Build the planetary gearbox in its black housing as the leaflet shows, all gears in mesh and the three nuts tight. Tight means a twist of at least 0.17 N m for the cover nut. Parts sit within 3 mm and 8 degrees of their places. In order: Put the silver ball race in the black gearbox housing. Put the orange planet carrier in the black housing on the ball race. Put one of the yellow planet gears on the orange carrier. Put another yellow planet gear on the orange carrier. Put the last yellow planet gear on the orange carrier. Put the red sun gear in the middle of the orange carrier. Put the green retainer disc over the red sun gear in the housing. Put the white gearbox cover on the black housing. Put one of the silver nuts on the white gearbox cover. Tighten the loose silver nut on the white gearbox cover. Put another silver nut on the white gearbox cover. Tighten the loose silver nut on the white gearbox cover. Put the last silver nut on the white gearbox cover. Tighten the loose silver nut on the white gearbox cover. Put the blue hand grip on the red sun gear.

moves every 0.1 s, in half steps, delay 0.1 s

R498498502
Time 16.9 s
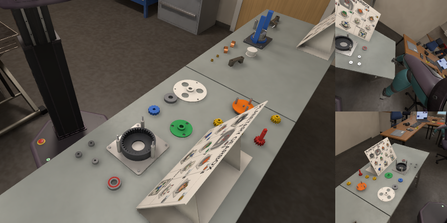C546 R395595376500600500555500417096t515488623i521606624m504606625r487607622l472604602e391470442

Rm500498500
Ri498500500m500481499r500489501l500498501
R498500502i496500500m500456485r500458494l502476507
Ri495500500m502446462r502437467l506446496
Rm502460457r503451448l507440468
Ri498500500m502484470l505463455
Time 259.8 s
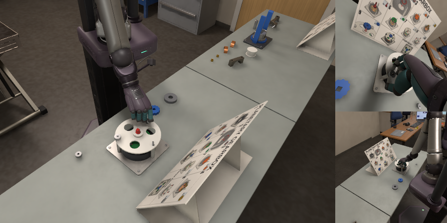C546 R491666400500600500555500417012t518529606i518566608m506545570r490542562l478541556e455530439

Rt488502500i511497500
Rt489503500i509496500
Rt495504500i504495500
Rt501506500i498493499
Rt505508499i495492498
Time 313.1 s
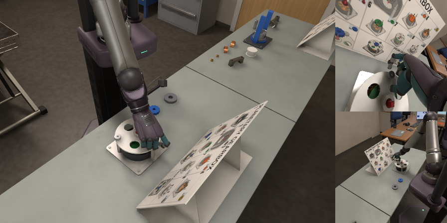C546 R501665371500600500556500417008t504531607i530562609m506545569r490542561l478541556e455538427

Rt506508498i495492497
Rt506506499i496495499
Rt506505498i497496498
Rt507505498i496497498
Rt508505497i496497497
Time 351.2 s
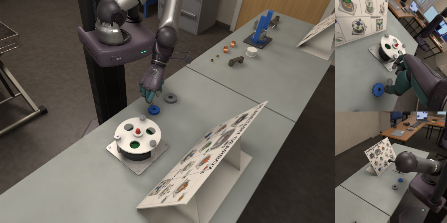C546 R501662423500600500459500409019t516523606i517571608m506543574r490540566l479539560e520559520

R495558535500496500500
R496540517
R497520507500498500500
hold
hold
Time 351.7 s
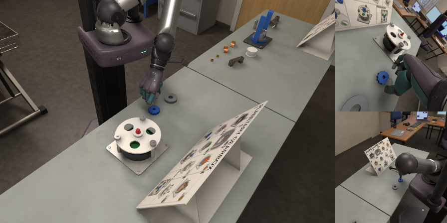C546 R500673431500600500462500408019t516523606i517571608m506543574r490540566l479539560e521560520

hold
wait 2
R498500498
R500502498
hold
hold
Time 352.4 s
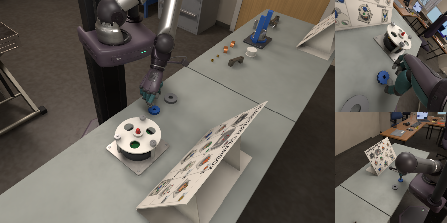C546 R500673431500600500462500407019t516523606i517571608m506543574r490540566l479539560e521560519

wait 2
Rt501498504i499503506
Rt501489514i497514515
Rt502476517i498527515
Rt498469512i500529508
Rt498477503
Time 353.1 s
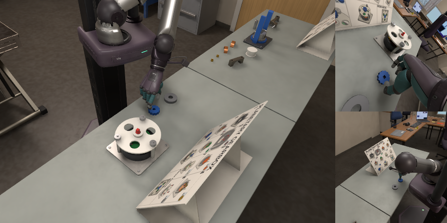C546 R500673431500600500462500407039t518511620i514587623m506543574r490540566l479539560e521560519

Rt498488499
Rt499496499
hold
hold
R498506498t500515501i500490501
R498514498t500517501i500488501
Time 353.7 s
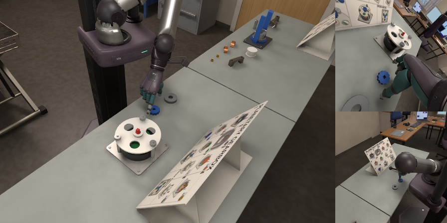C546 R500673431500600500462500407070t515489623i515603625m506543574r490540566l479539560e521560519

R498522500t500514500i500487500
R498528500t500506500i500491500
R498530500t500504500i500495500
R498530500t500506500
R498526500t500511500i500493500m500500498r500500498l500500498
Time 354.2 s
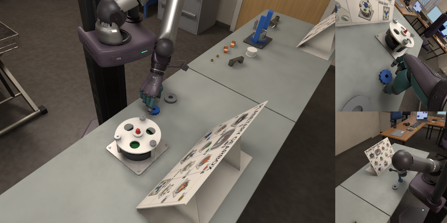C546 R500678431500600500462500407043t515507624i515586626m506543574r490540566l479539560e524560514

R498522500t500500501i500499500m500500501r500499500l501500500
R498516500t500497500m500500501l500500501
R498512500r500500501l500500501
hold
hold
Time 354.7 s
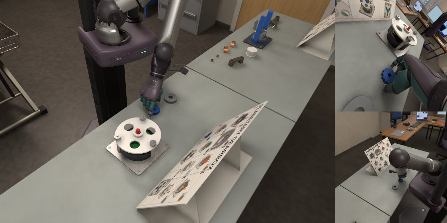C546 R500682431500600500462500407040t515509624i515585626m506543574r490540566l479539560e527561508

hold
hold
R498502500t500513500i500488500
hold
Rt500506500i500493500
Rt500504499i500496499m500500499r500500499
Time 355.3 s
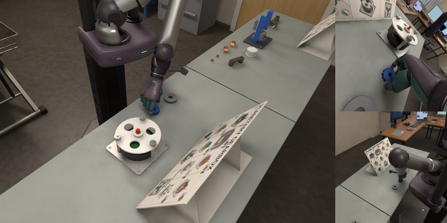C546 R500683431500600500462500407029t515517624i515577626m506544574r490540566l479539560e527561507

Rt501511498i501490498m500500497r500500497l500500498
Rt501517497i501484497l501500497
Rm500500497r500500497
Rt501518497i502483497m500500497r500500497l501501497
Rm500500497r500500497
Rm500500497r500500497l500500498
R498488498m500500497r500500497l500500498
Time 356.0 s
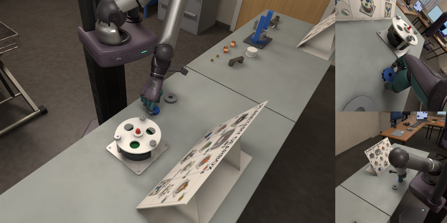C546 R500683431500600500462500407026t515518624i515576625m506544569r490540561l479540555e527561507

R499464496
R502436486500496500500m500500497r500501498l500501498
R507414467500492500500
R508404442500488500500
R508404418500484500500m500501498r499501499l500501499
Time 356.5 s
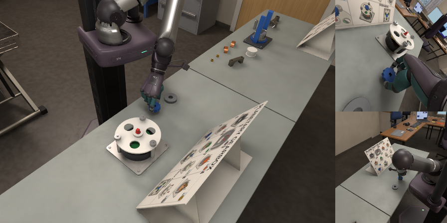C546 R501674429500600500464500407026t515519624i515576625m507544565r491541558l479541552e523558514

R504412398502480500500
R497420383500478500500
R484430373500478500500r500501499
R467440369498478500500
R454450375498480500500
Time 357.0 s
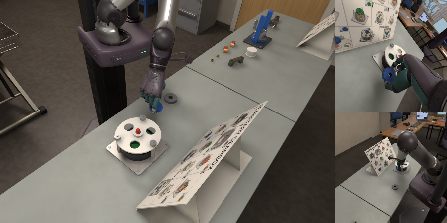C546 R502657408500600501477501403027t515519624i515576625m507545563r490542557l478542552e515542496

R443462385498482498500
R442478403498486498500
R440494424498490498500
R452508448498492498500
R470522472
